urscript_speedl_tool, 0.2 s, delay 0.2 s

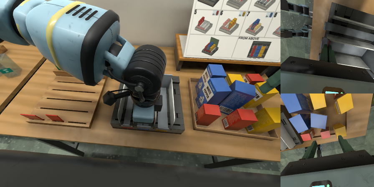R 364 242 186, 0 100 0, 100 0 -9, 70. L 12 364 163, 1 100 0, 9 0 100, 2. Base. Camera 1274, 0 81 58, 100 0 0

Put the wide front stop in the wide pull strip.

speedl(in_tool([0.000, 0.000, 0.000, 0.00, 0.00, 0.00]), a=5) # right
rq_move(93) # right
speedl(in_tool([-0.003, 0.000, -0.001, 0.00, 0.00, 0.00]), a=5) # left
rq_move(209) # left
set_base([0.000, 0.000, 0.00])
